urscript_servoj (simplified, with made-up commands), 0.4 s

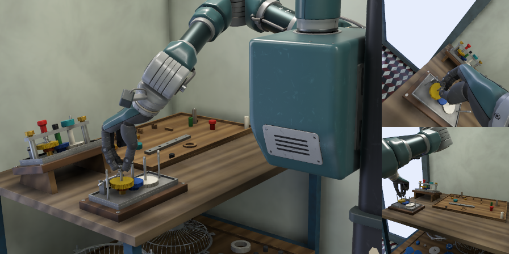R joints 108 13 -110 121 -122 76 -73, 444 97 91, 2 0 -100, 99 14 2, 5, tips 16 36 125, 24 58 125, 6 54 126, -10 41 61, -22 40 55. Torso joints 625. Camera -471 956 518, 62 -74 -27, -77 -64 -3
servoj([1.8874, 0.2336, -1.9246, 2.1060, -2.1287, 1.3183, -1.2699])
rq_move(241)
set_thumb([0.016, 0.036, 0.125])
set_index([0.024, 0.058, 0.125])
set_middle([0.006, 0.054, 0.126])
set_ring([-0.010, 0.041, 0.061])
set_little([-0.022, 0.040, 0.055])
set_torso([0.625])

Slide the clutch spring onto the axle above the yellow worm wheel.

servoj([1.8672, 0.2281, -1.9422, 2.1070, -2.1584, 1.3166, -1.2517])
rq_move(255)
set_thumb([0.015, 0.040, 0.123])
set_index([0.023, 0.055, 0.124])
set_middle([0.006, 0.052, 0.124])
set_little([-0.021, 0.040, 0.055])
